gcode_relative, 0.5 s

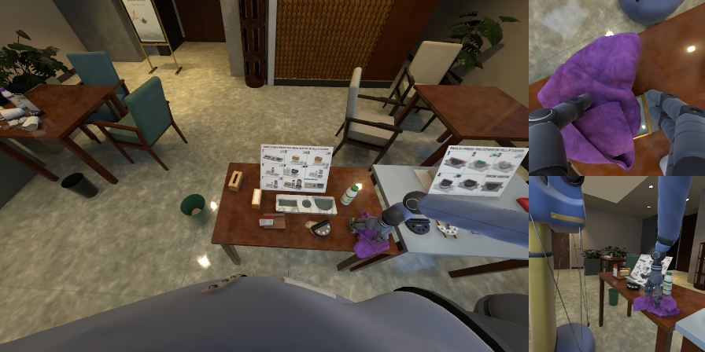R 486 -518 786, 2 4 -100, 44 90 4, 94, tips 0 -53 176, 15 59 178, -15 68 178. Base. Camera 126 0 1742, 60 5 -80, 8 -100 0

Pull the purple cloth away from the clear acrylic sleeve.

G91 G1 X-3.0 Y-6.1 Z-0.4 A0.0 B0.0 C0.0 S125.3
M100 (thumb) 0.0 -7.8 -1.2
M100 (index) 0.0 2.2 0.0
M100 (middle) 0.0 -10.6 1.2
